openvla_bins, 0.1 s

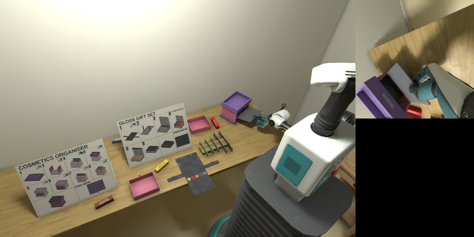R 524 -12 1604, -75 -28 59, 33 62 71, 0, tips 18 41 124, 19 56 125, 5 52 123, -10 40 66, -21 39 60. Base. Camera 1981, -2 -72 -69

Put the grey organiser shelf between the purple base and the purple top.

128 129 129 130 127 129 0 128 128 128 128 128 128 128 128 128 128 128 128 128 128 128 128 128 128
